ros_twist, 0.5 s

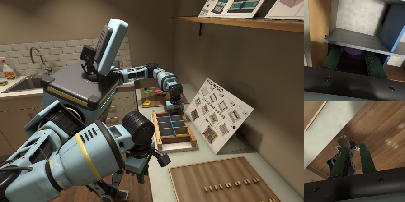R 420 -360 200, 0 0 -100, -24 -97 0, 22. L 516 196 47, 0 0 -100, -97 -23 0, 45. Base. Camera 519 -677 674, -15 86 -49, 99 15 -4

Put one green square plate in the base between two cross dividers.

right_twist: {linear: {x: 0.000, y: 0.000, z: 0.000}, angular: {x: 0.00, y: 0.00, z: 0.00}}
right_gripper: {position: 0.022}
left_twist: {linear: {x: -0.029, y: 0.054, z: 0.147}, angular: {x: 0.00, y: 0.00, z: 0.00}}
left_gripper: {position: 0.045}
cmd_vel: {linear: {x: 0.000, y: 0.000}, angular: {z: 0.000}}
